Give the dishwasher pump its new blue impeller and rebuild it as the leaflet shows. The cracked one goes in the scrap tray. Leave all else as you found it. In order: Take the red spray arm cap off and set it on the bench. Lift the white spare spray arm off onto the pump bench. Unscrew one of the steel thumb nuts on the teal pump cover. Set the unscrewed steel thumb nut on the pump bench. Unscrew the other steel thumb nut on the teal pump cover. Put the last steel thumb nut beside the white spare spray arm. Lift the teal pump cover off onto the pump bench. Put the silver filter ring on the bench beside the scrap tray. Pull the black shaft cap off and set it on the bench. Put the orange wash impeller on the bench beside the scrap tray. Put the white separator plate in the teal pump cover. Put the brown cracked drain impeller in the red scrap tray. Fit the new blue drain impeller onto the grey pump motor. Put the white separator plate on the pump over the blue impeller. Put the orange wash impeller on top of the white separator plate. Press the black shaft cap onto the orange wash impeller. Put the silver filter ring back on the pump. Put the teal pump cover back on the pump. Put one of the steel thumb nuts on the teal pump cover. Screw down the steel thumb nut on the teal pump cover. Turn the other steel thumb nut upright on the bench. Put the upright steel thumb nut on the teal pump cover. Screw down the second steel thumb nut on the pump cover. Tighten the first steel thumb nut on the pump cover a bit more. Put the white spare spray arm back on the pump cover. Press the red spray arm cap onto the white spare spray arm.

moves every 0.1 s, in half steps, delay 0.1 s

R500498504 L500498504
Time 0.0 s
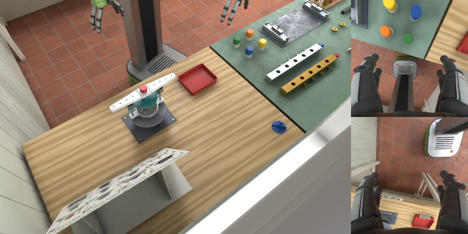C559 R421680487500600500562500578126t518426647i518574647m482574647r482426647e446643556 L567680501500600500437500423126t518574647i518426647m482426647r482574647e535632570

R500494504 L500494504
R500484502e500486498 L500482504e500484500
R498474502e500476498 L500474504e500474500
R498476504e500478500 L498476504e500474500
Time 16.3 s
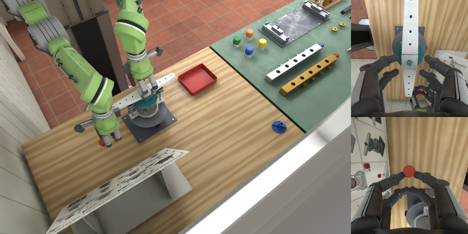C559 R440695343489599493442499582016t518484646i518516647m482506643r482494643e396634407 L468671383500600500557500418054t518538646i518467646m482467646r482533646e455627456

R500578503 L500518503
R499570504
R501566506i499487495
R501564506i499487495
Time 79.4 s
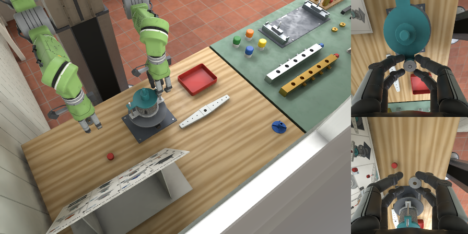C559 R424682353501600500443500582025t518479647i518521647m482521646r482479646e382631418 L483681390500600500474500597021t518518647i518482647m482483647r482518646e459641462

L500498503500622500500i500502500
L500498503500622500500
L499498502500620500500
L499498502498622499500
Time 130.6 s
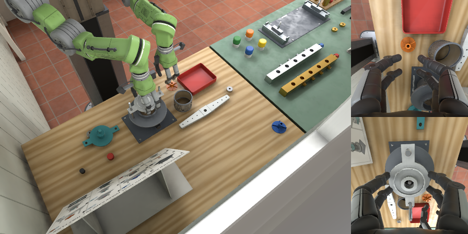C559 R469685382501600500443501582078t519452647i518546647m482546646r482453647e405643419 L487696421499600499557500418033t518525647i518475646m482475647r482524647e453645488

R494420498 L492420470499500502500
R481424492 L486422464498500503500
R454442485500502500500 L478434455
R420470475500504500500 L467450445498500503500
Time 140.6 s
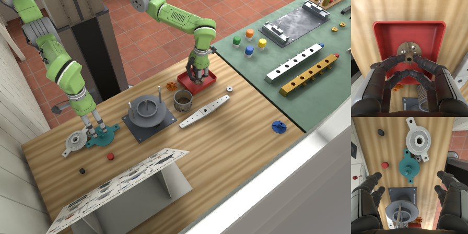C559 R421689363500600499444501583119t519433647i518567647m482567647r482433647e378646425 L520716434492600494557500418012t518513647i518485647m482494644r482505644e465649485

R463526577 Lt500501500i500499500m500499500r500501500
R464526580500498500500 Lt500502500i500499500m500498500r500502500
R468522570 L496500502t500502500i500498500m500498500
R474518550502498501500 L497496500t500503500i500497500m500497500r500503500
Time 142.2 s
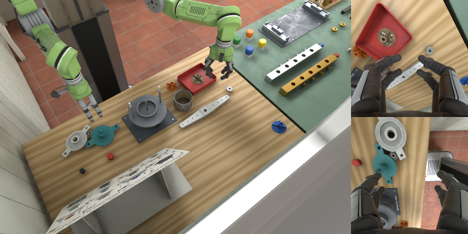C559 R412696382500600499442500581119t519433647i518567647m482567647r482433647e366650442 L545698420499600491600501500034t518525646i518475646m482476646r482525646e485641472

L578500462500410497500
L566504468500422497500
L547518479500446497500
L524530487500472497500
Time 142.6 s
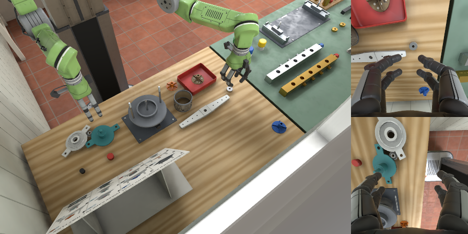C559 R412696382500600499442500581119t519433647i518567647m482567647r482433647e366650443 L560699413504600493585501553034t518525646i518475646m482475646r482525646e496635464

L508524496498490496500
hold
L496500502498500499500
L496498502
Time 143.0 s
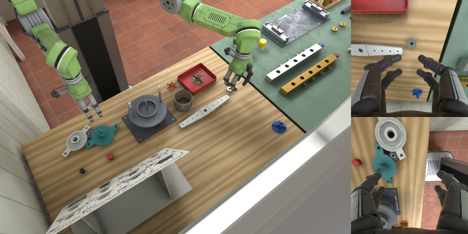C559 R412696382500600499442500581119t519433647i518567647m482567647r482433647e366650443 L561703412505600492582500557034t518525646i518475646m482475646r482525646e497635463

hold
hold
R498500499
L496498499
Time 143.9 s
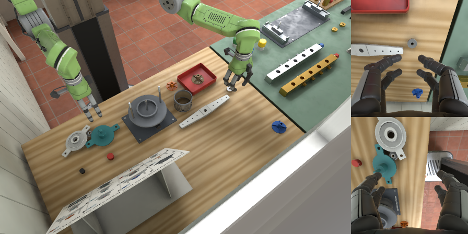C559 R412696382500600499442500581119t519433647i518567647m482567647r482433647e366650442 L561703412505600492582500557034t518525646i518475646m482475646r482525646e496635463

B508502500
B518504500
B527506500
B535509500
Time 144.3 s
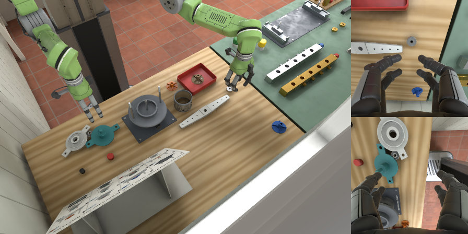C559 R415695380500600499442501581119t519433647i518567647m482567647r482433647e371650438 L564702410506600492582500557034t518525646i518475646m482475646r482525646e502635458

B543510499
R504502498 B548511499
B551512500
B553513500
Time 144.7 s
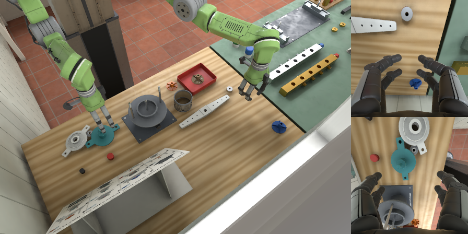C559 R430696366500600499442500582119t519433647i518567647m482567647r482433647e386650425 L579703396505600492582500557034t518525646i518475646m482475646r482525646e517635445

B553513499
B550512499
B547511500
B542510500
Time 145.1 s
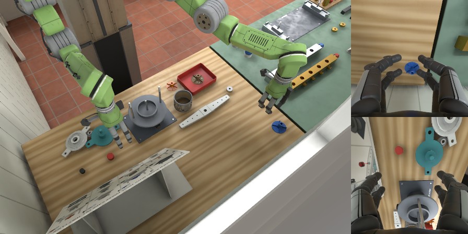C559 R447696351499600499442500582119t519433647i518567647m482567647r482433647e403650411 L596703381505600492582500557034t518525646i518475646m482475646r482525646e533635431

B535509500
B527507500
B518504500
hold
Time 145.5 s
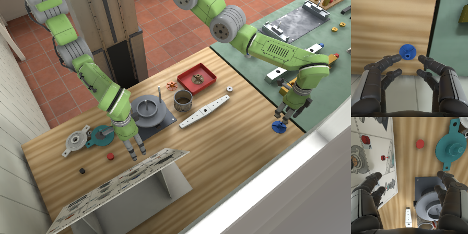C559 R458696342499600500442500582119t519433647i518567647m482567647r482433647e412650403 L608703371505600492582500557034t518525646i518475646m482475646r482525646e543636423

hold
hold
hold
hold
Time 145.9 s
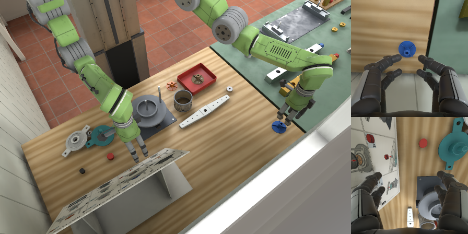C559 R458696342500600499442501582119t519433647i518567647m482567647r482433647e412650402 L607702372505600492582500557034t518525646i518475646m482475646r482525646e543636423

hold
hold
hold
hold
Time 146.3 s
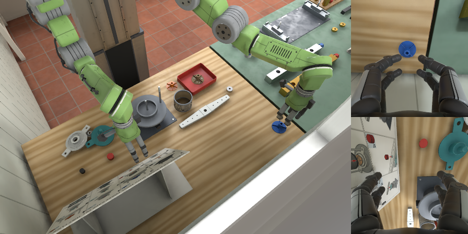C559 R459696341499600500442500582119t519433647i518567647m482567647r482433647e413650402 L608703371505600492583500556034t518525646i518475646m482475646r482525646e543635422

hold
L495512489
L496530478500498500500
L498542482
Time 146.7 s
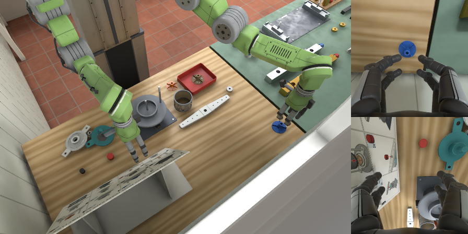C559 R458696342500600499442500582119t519433647i518567647m482567647r482433647e412650402 L607705370505600492582500557034t518525646i518475646m482475646r482525646e544634420

L499546494
L499546502
L496538502
L498520503
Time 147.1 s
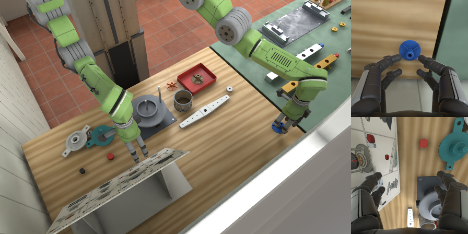C559 R458696341500600500442500582119t519433647i518567647m482567647r482433647e412650402 L608714368504600493582500557034t518525646i518475646m482475646r482525646e545634419

hold
hold
L497498500
Lt500498500i500502500m500502500r500498500
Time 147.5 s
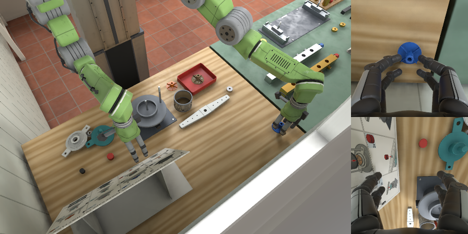C559 R458696342500600499442500582119t519433647i518567647m482567647r482433647e412650402 L607717368505600492582500557034t518525646i518475646m482475646r482525646e546634419

L498498499t500492500i500508500m500507500r500492500
L500498497501500498500t500488500i500511500m500511500r500488500
Lt500488500i500511500m500511500r500488500
Lt500498499i500503499m500503499r500497499
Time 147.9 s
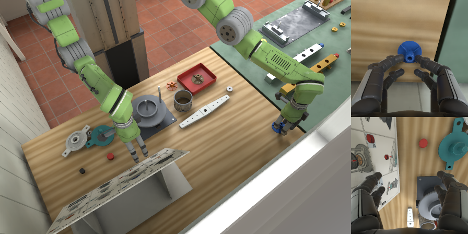C559 R458696342500600499442500582119t519433647i518567647m482567647r482433647e412650402 L608717367506600493582499557015t518515647i518484647m482485646r482515647e546633418

Lt500496498i500508497m500507497r500493497
Lt500492496i500513494m500510495r500490495
Lt500490496i500514495m500511496r500488495
Lt500490496m500509497
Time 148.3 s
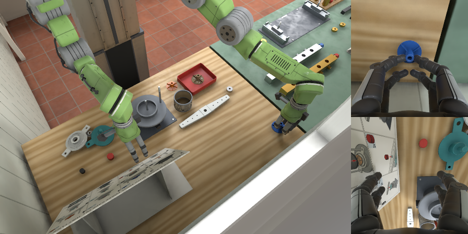C559 R458696342500600499442500582119t519433647i518567647m482567647r482433647e412650402 L608717367506600493582499557012t518514646i518486645m482493643r482506643e546633418

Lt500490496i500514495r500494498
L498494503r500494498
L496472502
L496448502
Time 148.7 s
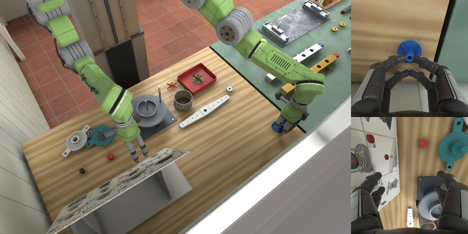C559 R458696342500600499442500582119t519433647i518567647m482567647r482433647e412650402 L608715368506600493582499557012t518514646i518486646m482494643r482506643e545634419

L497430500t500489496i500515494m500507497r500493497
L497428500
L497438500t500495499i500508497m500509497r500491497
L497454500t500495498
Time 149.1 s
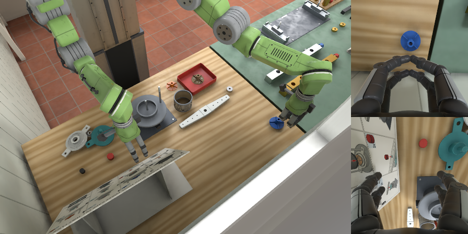C559 R458696342500600499442500582119t519433647i518567647m482567647r482433647e412650402 L608701368506600492582499557000t518507644i518495643m482494643r482506643e543634420

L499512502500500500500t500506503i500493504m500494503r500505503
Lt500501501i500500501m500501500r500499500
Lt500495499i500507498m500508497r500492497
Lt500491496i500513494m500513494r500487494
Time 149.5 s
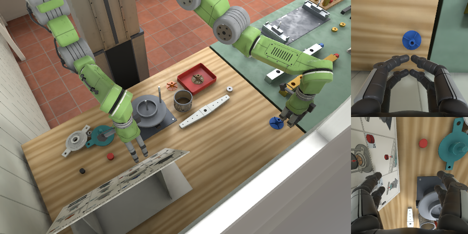C559 R458696342500600499442500582119t519433647i518567647m482567647r482433647e412650402 L608703367506600493582499557000t518508645i518494644m482493644r482506645e544634420

Lt500492497m500512495
L494500508t500508502i500490503m500491503r500509503
L487512525t500514502i500484503m500486502r500515502
L483526535t500517502i500481503m500482502r500519502
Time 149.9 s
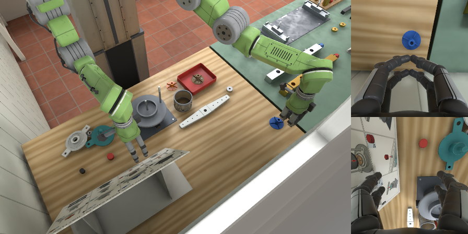C559 R458696342500600499442500582119t519433647i518567647m482567647r482433647e412650402 L607704370506600493582499557009t518513646i518489646m482488646r482511646e542636422

L487540525i500486501
L496548509
L499552502
L500542500500500500500
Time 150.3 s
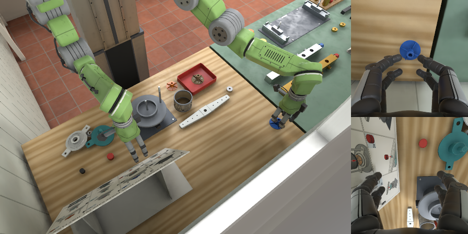C559 R458696342500600499442500582119t519433647i518567647m482567647r482433647e412650402 L606714373506600493582499557033t518525647i518475647m482476647r482525647e541639423

L497524500
hold
hold
hold
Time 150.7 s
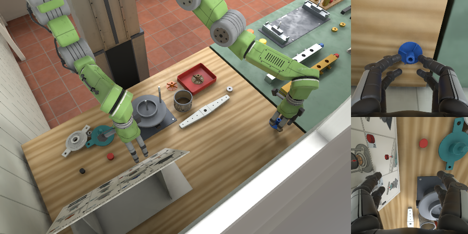C559 R458696342500600499442500582119t519433647i518567647m482567647r482433647e412650402 L606717372506600493582500557034t518525647i518475647m482475647r482525647e542639423

hold
hold
hold
R497498500
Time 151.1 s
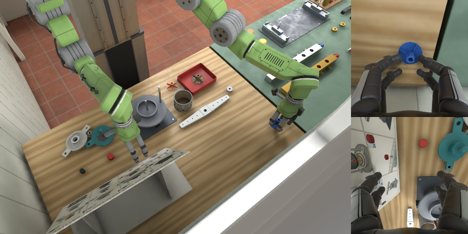C559 R458696342500600499442500582119t519433647i518567647m482567647r482433647e412650402 L606717373506600493582500557034t518525647i518475647m482475647r482525647e542639423

R496498502
hold
hold
Lt500495500i500504500m500504500r500496500
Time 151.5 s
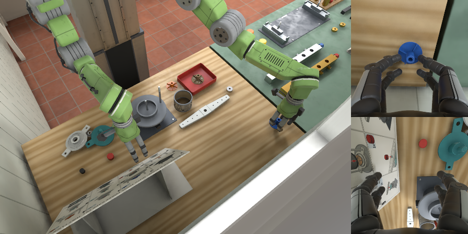C559 R458696342500600499442500582119t519433647i518567647m482567647r482433647e412650402 L606717373506600493582499557034t518525647i518475647m482475647r482525647e542639423

L499496502t500489500i500510500m500510500r500490500
Lt500487500i500512500m500512500r500488500
Lt500494500i500511500m500511500r500489500
Lt500495500i500506500m500506500r500494500
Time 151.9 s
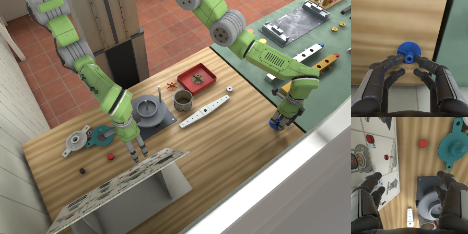C559 R458696342500600499442500582119t519433647i518567647m482567647r482433647e412650402 L606717373506600493582500557014t518514647i518484647m482486647r482514647e542639423

Lt500496498i500505498m500503498r500497498
Lt500490496i500510495m500507496r500493496
Lt500487494i500516492m500512494r500488494
L499498502t500487494i500518492m500512494r500488494
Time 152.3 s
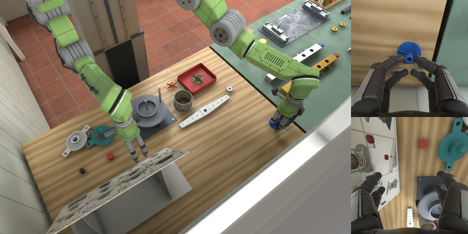C559 R458696342500600499442500582119t519433647i518567647m482567647r482433647e412650402 L606717373506600493582500557012t518512647i518485647m482494644r482507644e542639423

Lm500509496r500491496
L499496502
L499492502
L497486500
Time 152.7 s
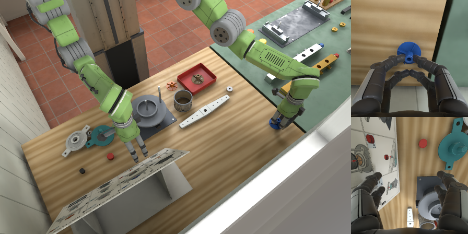C559 R458696342500600499442500582119t519433647i518567647m482567647r482433647e412650402 L606716373506600493582500557011t518512647i518485647m482494643r482506643e542639423

L496480502
L497466500
L499450502
L499440502
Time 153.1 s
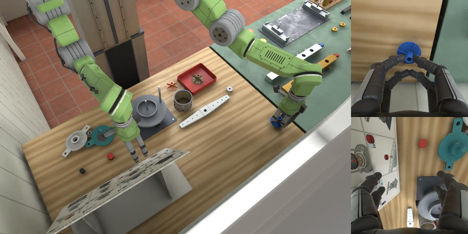C559 R458696342500600499442500582119t519433647i518567647m482567647r482433647e412650402 L606710373506600492582499557011t518512647i518485647m482494643r482506643e541639424

L499440502
L497448500
L497458500
L499476502
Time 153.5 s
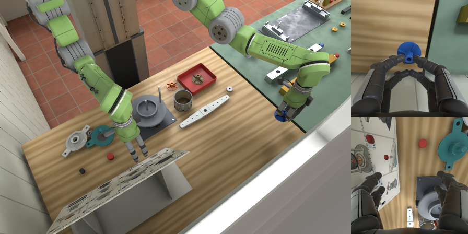C559 R458696342500600499442500582119t519433647i518567647m482567647r482433647e412650402 L606699373506600492582499557011t518512647i518485647m482494643r482506643e541637424

hold
hold
L497498500
hold
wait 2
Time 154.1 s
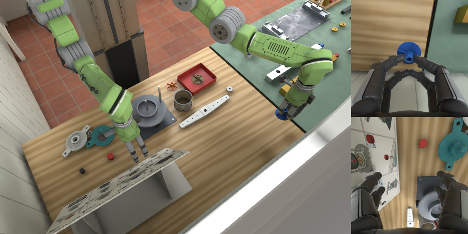C559 R458696342500600499442500582119t519433647i518567647m482567647r482433647e412650402 L606698373506600493582500557011t518512647i518485647m482494643r482506643e541637424

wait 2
B497499500
B488497500
B475494500
L490492508 B463491500
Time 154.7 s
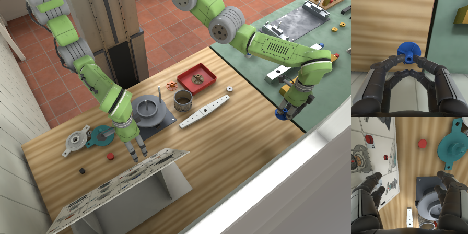C559 R456696343499600500442500582119t519433647i518567647m482567647r482433647e408650406 L604699374505600493582500557011t518512647i518485647m482494643r482506643e537637427

B452489500
B444487500
B439486499
B437485499
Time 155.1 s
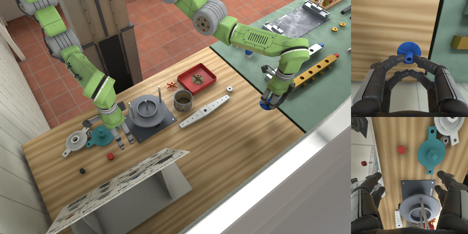C559 R439696359500600499442500582119t519433647i518567647m482567647r482433647e391650422 L587698390506600492582500557011t518512647i518485647m482494643r482506643e519637443

B438485500
B443486500
B450488500
B459491500
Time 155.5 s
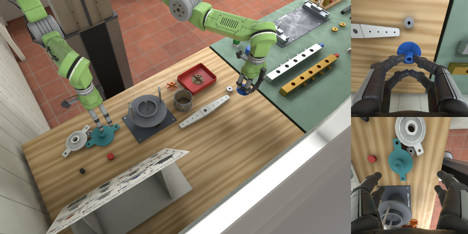C559 R419696375500600499442500582119t519433647i518567647m482567647r482433647e372650437 L567698406506600493582499557011t518512647i518485647m482494643r482506643e501637459

B470493500
L504502498 B483496500
hold
hold
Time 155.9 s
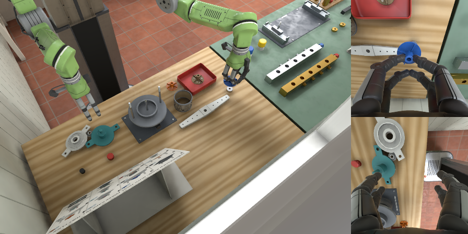C559 R410695384500600499442501582119t519433647i518567647m482567647r482433647e366650443 L558697414506599492582499557011t518512647i518485647m482494643r482506643e494637465

hold
hold
hold
hold
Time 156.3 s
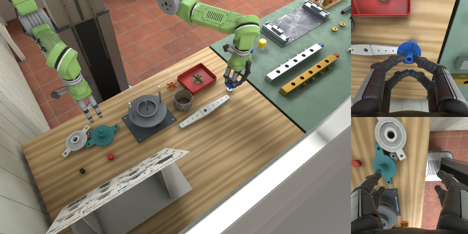C559 R412696382499600500442500582119t519433647i518567647m482567647r482433647e366650443 L560699413505600493582500557011t518512647i518485647m482494643r482506643e494637464

hold
hold
hold
hold
